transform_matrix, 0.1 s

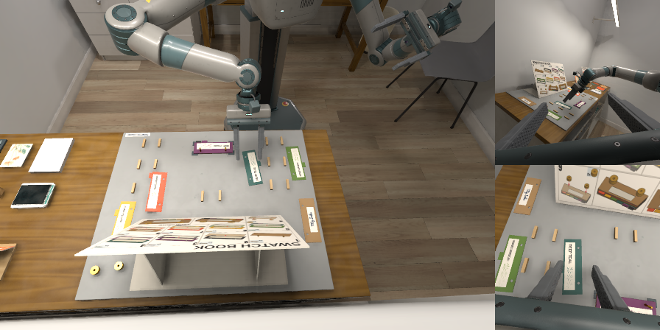R 588 -401 62, 42 -14 -90, -35 -94 -1, 61. L 512 99 285, 9 -99 -7, -91 -11 39, 128. Base. Camera 981 -592 722, -47 22 -86, 40 92 2
right matrix: 0.839 -0.352 0.416 0.588 -0.321 -0.936 -0.145 -0.401 0.440 -0.012 -0.898 0.062; gripper: 0.061
left matrix: 0.397 -0.913 0.089 0.512 -0.030 -0.110 -0.993 0.099 0.917 0.392 -0.072 0.285; gripper: 0.128
base: 0.000 0.000 0.000

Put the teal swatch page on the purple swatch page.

right matrix: 0.857 -0.217 0.468 0.601 -0.188 -0.976 -0.109 -0.393 0.481 0.005 -0.877 0.055
left matrix: 0.397 -0.914 0.089 0.512 -0.030 -0.110 -0.994 0.099 0.917 0.391 -0.071 0.284
